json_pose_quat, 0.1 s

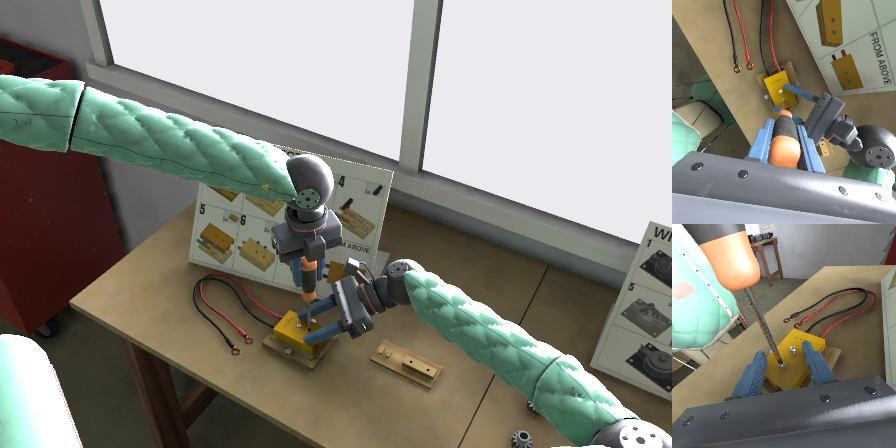R 581 -214 913, -39 83 -40, 91 42 0, 50. L 575 -219 1062, 1 0 -100, 59 -81 1, 29. Base. Camera -182 -423 1858, 74 15 -65, 21 -98 1
{"right": {"position": [0.581, -0.214, 0.913], "rotation": [0.461, -0.450, -0.706, -0.296], "gripper": 0.050}, "left": {"position": [0.575, -0.219, 1.062], "rotation": [0.001, 0.951, 0.311, 0.005], "gripper": 0.029}, "base": [0.000, 0.000, 0.000]}

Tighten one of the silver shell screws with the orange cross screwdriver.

{"right": {"position": [0.582, -0.214, 0.910], "rotation": [0.459, -0.451, -0.707, -0.294]}, "left": {"position": [0.578, -0.219, 1.059], "rotation": [0.000, 0.999, 0.050, 0.001], "gripper": 0.020}}
